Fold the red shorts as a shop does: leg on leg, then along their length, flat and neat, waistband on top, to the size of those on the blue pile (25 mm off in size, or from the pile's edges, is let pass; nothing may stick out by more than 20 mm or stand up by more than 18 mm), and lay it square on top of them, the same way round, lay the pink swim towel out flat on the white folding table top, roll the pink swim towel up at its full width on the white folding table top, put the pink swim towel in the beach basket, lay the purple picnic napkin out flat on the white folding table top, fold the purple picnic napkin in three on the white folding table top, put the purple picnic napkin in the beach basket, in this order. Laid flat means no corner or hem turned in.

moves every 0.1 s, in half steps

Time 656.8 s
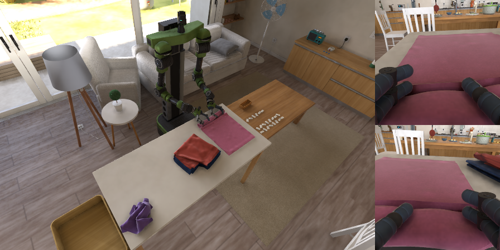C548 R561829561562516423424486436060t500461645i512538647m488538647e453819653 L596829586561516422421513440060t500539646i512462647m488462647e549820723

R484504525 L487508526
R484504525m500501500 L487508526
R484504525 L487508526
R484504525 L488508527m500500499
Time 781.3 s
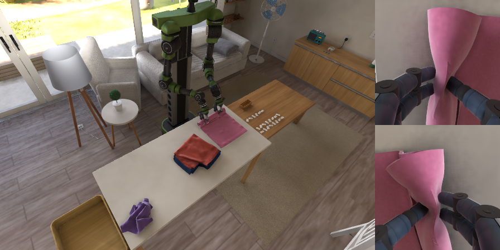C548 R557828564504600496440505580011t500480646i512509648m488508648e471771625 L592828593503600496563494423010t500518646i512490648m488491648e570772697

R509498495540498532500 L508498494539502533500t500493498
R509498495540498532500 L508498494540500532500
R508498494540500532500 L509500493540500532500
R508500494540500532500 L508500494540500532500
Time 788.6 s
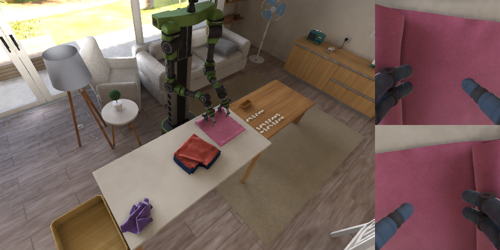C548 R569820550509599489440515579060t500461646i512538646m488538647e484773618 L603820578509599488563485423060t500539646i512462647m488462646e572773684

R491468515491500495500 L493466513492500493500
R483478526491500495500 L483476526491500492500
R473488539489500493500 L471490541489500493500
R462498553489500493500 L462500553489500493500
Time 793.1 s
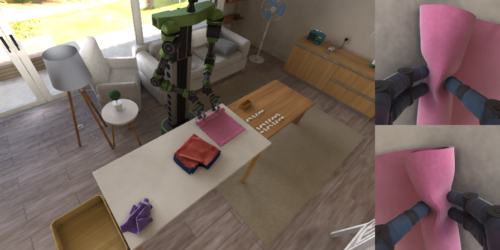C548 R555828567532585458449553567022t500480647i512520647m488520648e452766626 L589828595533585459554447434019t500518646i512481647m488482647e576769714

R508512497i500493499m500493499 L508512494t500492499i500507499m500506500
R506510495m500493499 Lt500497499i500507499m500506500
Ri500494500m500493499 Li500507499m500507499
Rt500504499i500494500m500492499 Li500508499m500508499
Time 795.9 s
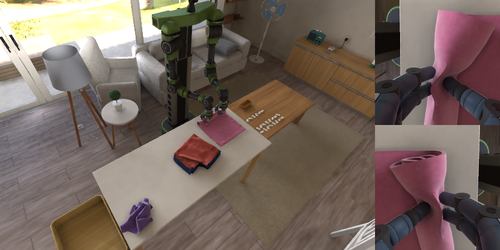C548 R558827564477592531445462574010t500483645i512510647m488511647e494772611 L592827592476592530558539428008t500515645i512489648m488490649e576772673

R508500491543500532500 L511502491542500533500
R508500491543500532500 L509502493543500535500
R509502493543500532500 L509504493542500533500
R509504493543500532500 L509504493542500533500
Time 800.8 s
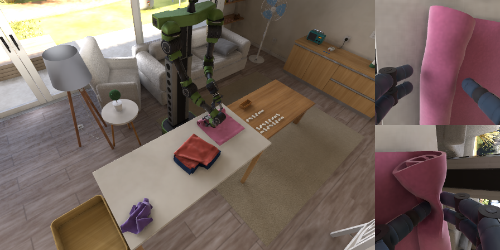C548 R559826562447547571472412537010t500484645i512510647m488511647e524759584 L590824594517596479561473425060t500539645i512462647m488462647e571771706

L498516507473500478500
L499516506474500480500
L502518503475502481500
L503520500478500482500
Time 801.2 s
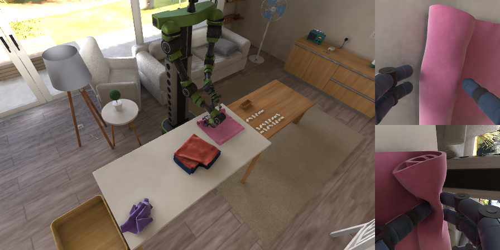C548 R559826562447547571472412537010t500484645i512510647m488511647e524759584 L590826595527590466557456430060t500539645i512462647m488462647e574769712

L504518499479500483500
L503514498486500488500
hold
L504506499496500498500
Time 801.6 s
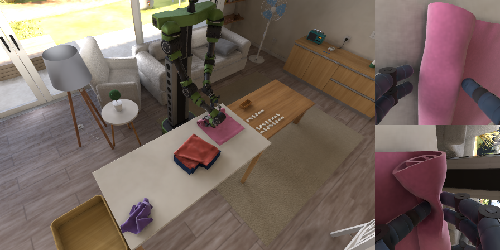C548 R559826562447547571472412537010t500484645i512510647m488511647e524759584 L590828594533585459554447434060t500539645i512462647m488462647e575769713

hold
hold
hold
L506504498
L509502495
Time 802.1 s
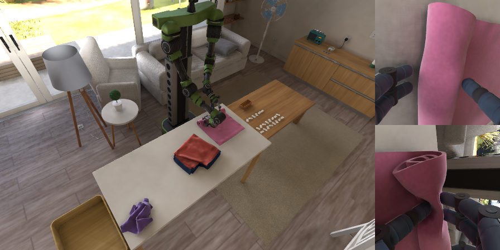C548 R559826562447547571472412537010t500484645i512510647m488511647e524759584 L590828594533585459554447434060t500539645i512462647m488462647e575769714

hold
hold
L506504498
hold
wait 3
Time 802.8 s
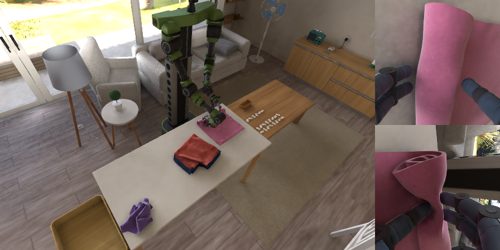C548 R559826562447547571472412537010t500484645i512510647m488511647e524759584 L591828594533585459554447434060t500539645i512462647m488462647e575769713

hold
L506504498
hold
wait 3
R509508493487500490500t500502499i500497499m500497498
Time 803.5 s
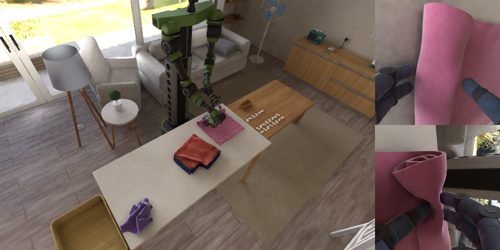C548 R559826562447547571472412537010t500484645i512510647m488511647e524759584 L591828594533585459554447434060t500539645i512462647m488462647e575769713

R513510487474500480500t500497500i500504500m500504500
R513504487463500473500t500491501i500513500m500513500
R508494494458500469500t500490501i500515500m500515500
R503484498458500469500t500491501i500513500m500513500
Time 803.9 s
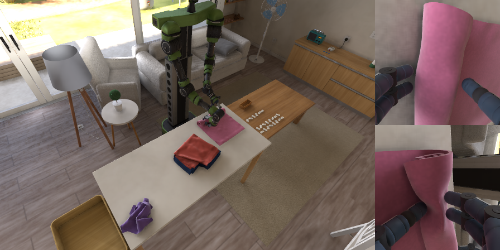C548 R561826560454564561461423551026t500477645i512520647m488520647e517764591 L591828594533585459554447434060t500539645i512462647m488462647e575769713

R503480500461500470500t500496500i500507500m500507500
R503484500473500478500m500502500
R503492500
R502500499495500497500
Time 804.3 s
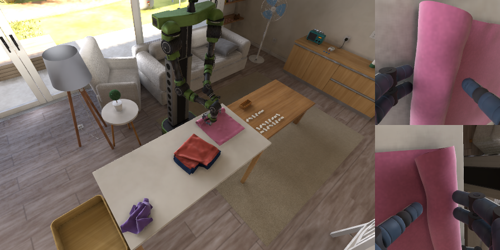C548 R561824560464579549452439563036t500473646i512526647m488526647e508769599 L591828594533585459554447434060t500539645i512462647m488462647e575769713

hold
hold
hold
hold
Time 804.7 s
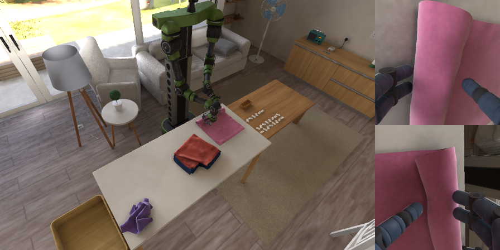C548 R561824560465580548452440564036t500473645i512526647m488526647e507769600 L591828594533585459554447434060t500539645i512462647m488462647e575769713

R504498502487500490500t500497500i500503500m500503500
R502494503474500480500t500488500i500511500m500512500
R499490506463500473500i500511500
R497488505459500471500
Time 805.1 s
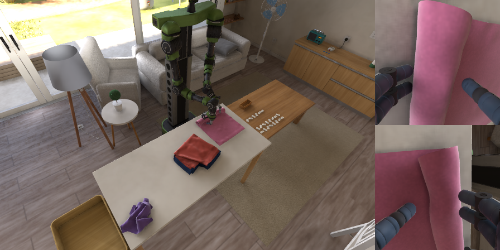C548 R561823560474589536446455571055t500463646i512535647m488536647e502771605 L591828594533585459554447434060t500539645i512462647m488462647e575769713

R495494509458500469500
R491500515458500469500
R486504518457500468500
R486504521457500468500
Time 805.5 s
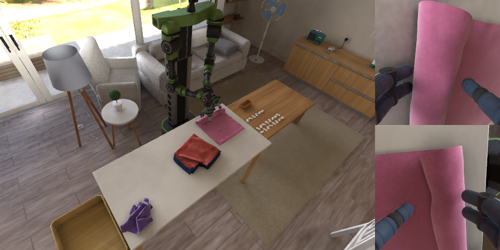C548 R559822562490599513441483579059t500461645i512537647m488538647e488773615 L591828594533585459554447434060t500539645i512462647m488462647e575769713

R486504521457500468500
R486506521460500468500
R489508519463500473500
R493512513467500475500
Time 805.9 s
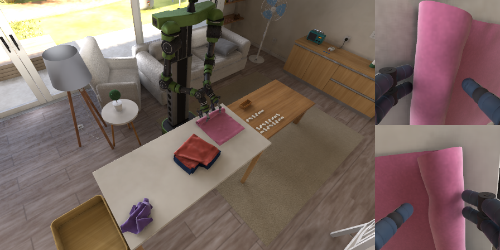C548 R557823564507599491441511580059t500461645i512538647m488538647e471771625 L591828594533585459554447434060t500539645i512462647m488462647e575769713

R496514511470500478500
R497516510471500477500
R497516510473500478500
R497516510473500478500
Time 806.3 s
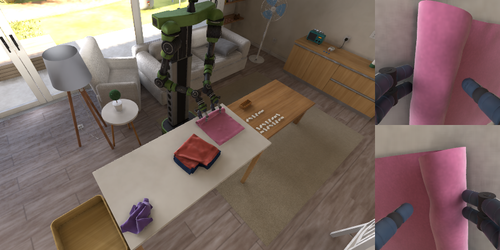C548 R556824565519595475444531576059t500461645i512538647m488538647e461769628 L591828594533585459554447434060t500539645i512462647m488462647e575769713

R499518508474498480500
R502520506475498481500
R502520503476498483500
R504520502479500486500
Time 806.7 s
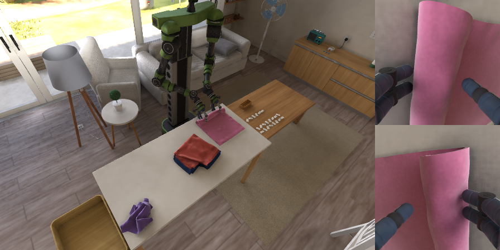C548 R556826565529588462447548570059t500461645i512538647m488538647e455767628 L591828594533585459554447434060t500539645i512462647m488462647e575769713

R504516502484500490500
hold
Ri500501500
hold
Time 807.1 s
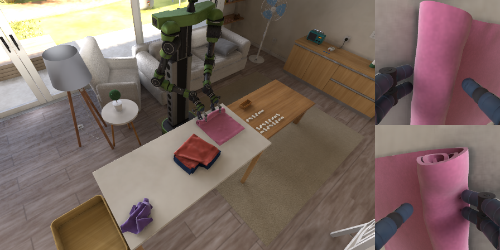C548 R556827565532585458449553568059t500461645i512537646m488537646e453767627 L591828594533585459554447434060t500539645i512462647m488462647e575769713

Ri500502500m500502500
hold
R504504499504500502500 L506502498504500502500
R504500499511500507500m500503501 L506498495509500508500
R508492497512500509500i500502501 L509490493512500509500
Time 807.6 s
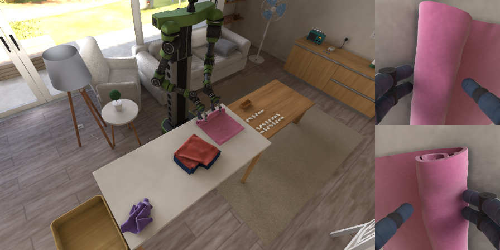C548 R556827565530587460448550569059t500461645i512538646m488537647e454767627 L591827593531587461555450433060t500539645i512462647m488462647e574769712

R509484493m500503501 L511484489
R514480489m500502500 L513480487
R516480488i500499500m500500499 L514482486
R517482486501500502500m500499499 L518482484
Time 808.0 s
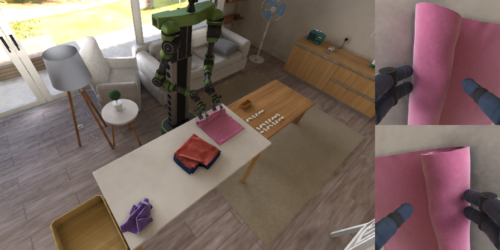C548 R558824563529588462447547570061t500461645i512539647m488539647e456767628 L593824592530588463556453432060t500539645i512462647m488462647e573770711

R516486485 L519484482
R518488484m500499500 L518486481
R518488484 L519486480
R519488482 L519488480
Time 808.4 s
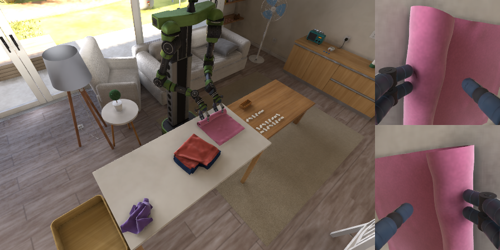C548 R560821561528588463447547571060t500461645i512539647m488538646e459768628 L595821588530588463556453432060t500539645i512462647m488462647e572770708

R521490481 L521490478
R521494481 L519492480
R521496481 L521496478
R521500481 L519500480
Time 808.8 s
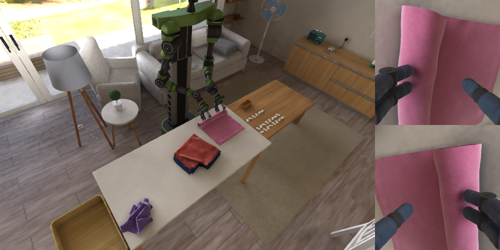C548 R563819557528588463447547571060t500461645i512539647m488538646e462769627 L598819585530588463556453432060t500539645i512462647m488462647e571771705

R519502482 L519502480
R517504486 L518502484
hold
R508504497
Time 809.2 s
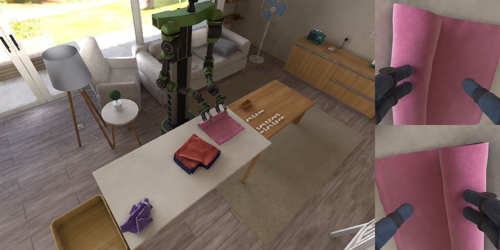C548 R565819555528588463447547571060t500461645i512539647m488538646e465770626 L600819583530588463556453432060t500539645i512462647m488462647e571771703

hold
L504504499
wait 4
R504506505
hold
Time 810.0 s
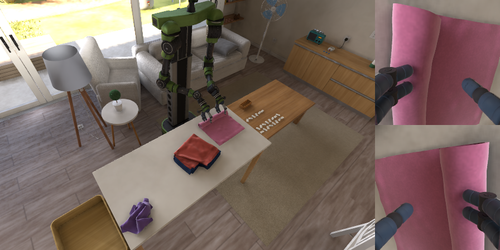C548 R565819555528588463447547571060t500461645i512539647m488538646e465770626 L600819583530588463556453432060t500539645i512462647m488462647e571772702

hold
hold
R509504495 L509502493
R516504488 L514502486
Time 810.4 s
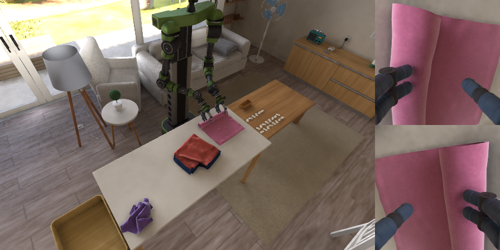C548 R565819555528588463447547571060t500461645i512539647m488538646e465770626 L600819582530588463555453432060t500539645i512462647m488462647e571772702

R521502481 L521502481
R521502481 L522502480
R517502486 L518502484
hold
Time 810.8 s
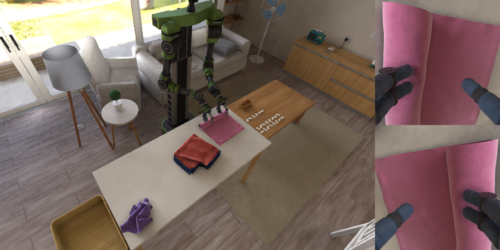C548 R568819552528588463447547571060t500461645i512539647m488538646e469771625 L603819579530588463556453432060t500539645i512462647m488462647e570772699

hold
hold
hold
L498496507
L492490516
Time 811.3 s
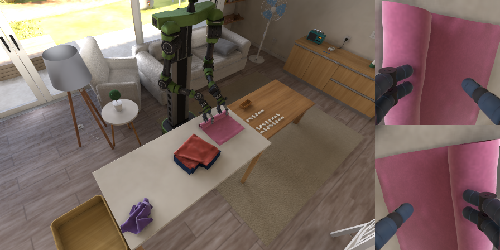C548 R568819551528588463447547571060t500461645i512539647m488538646e469771625 L602818579530588463556453432060t500539645i512462647m488462647e571772699

L481498530
L473512539
L473532537
L481548528
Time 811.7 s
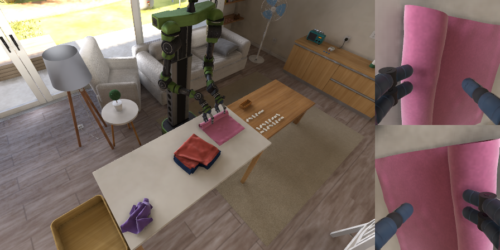C548 R568819551528588463447547571060t500461645i512539647m488538646e469771625 L598820585530588463556453432060t500539645i512462647m488462647e571771704

L495558509
R502504503 L505556496
R498498507 L507540492
R490494516 L506524495
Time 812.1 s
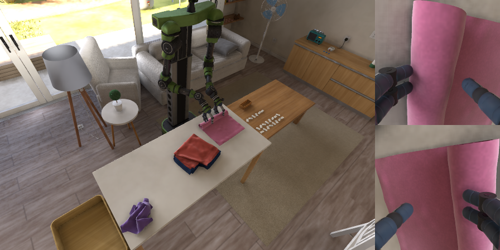C548 R568818552528588463447547571060t500461645i512539647m488538646e469771625 L598828585530588463556453432060t500539645i512462647m488462647e571771704

R480500529
R471514541
R474534541
R481552530
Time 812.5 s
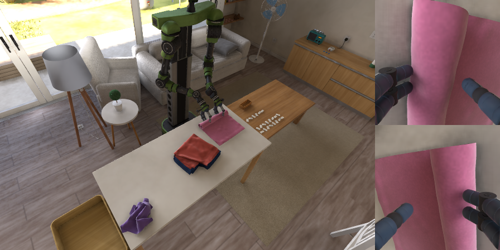C548 R563819557528588463447547571060t500461645i512539647m488538646e463770627 L597828585530588463556453432060t500539645i512462647m488462647e571771704

R494558515
R504556502
R508540497
hold
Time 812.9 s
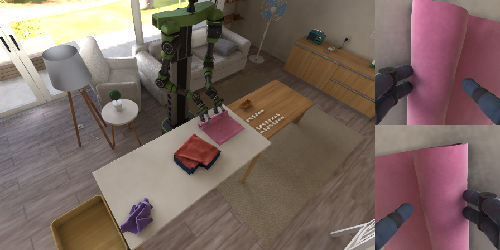C548 R563827558528588463447547571060t500461645i512539647m488538646e463770627 L598828585530588463556453432060t500539645i512462647m488462647e571771704

R504512499
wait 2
Ri500499500
Rm500501501
R504502502 L504500499m500499500
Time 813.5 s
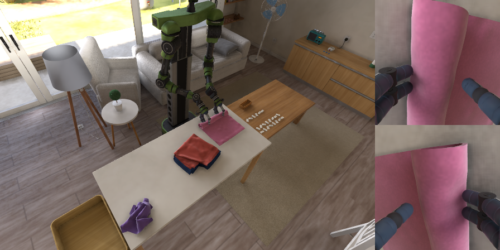C548 R563828558528588463447547571059t500461645i512538647m488537646e464770627 L597828585530588463556453432060t500539645i512462647m488462647e571771704

R506498501i500499499 L506494498
R506494498 L508490497
R508490497m500501500 L509488495
R508490494i500501500 L509490493m500501500
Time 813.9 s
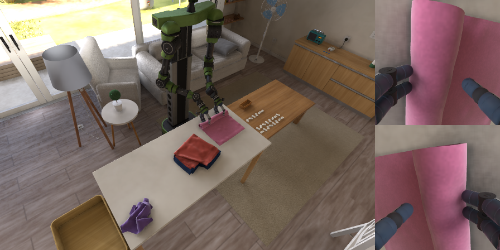C548 R563826557528588463447547571060t500461645i512537646m488538647e464770627 L598826585530588463556453432060t500539645i512462647m488461647e571771704

R509490495 L509490493
R511488491 L511488491
R514488489m500499500 L514486489
R516486488 L517484486
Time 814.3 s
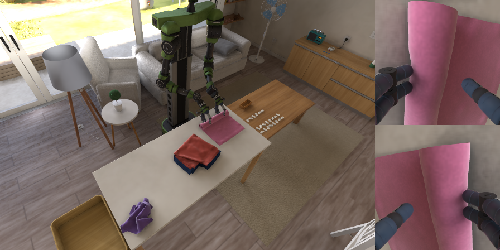C548 R564824555529588463447547571060t500461645i512538646m488539647e465770626 L599824583530588463556453432060t500539645i512462647m488462647e571771703

R516486485 L518486484
R516486485 L518486484
R518488484 L518488481
R519490482 L519488480
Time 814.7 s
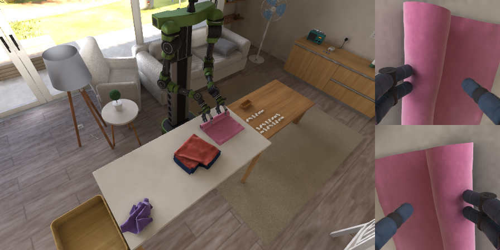C548 R567821553528588463447547571060t500461645i512538646m488538647e467771626 L602821580530588463556453432060t500539645i512462647m488462647e571772700

R521492481 L519490480
R521494481 L519494480
R521498481 L521496481
R519500482 L522500480
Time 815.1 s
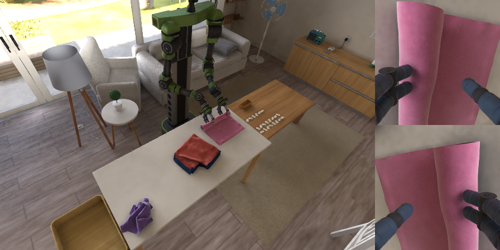C548 R569819549528588463447547571060t500461645i512538646m488538647e471771625 L604819577530588463556453432060t500539645i512462647m488462647e571772697

R519504482 L521502481
R519504482 L519502480
R521504481 L519502480
R519504482 L519502480
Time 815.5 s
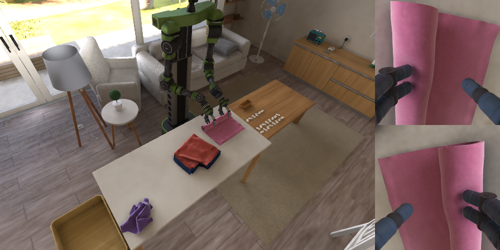C548 R571819547528588463447547571060t500461645i512538646m488538647e474772623 L606819574530588463556453432060t500539645i512462647m488462647e571773694

R519504482 L521504481
R517504486 L518502484
R514504492
Ri500500501
